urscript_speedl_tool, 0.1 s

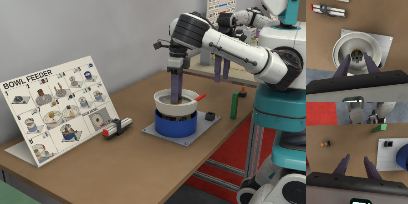R 312 501 1461, 0 100 0, -70 0 -71, 55. L 92 497 1219, 0 100 1, 31 -1 95, 51. Base. Camera 640, 0 39 92, 100 0 0

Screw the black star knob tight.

speedl(in_tool([0.000, 0.000, 0.000, 0.00, 0.00, 0.00]), a=5) # right
rq_move(146) # right
speedl(in_tool([0.002, 0.002, 0.004, 0.09, 0.00, -2.05]), a=5) # left
rq_move(154) # left
set_base([0.000, 0.000, 0.00])
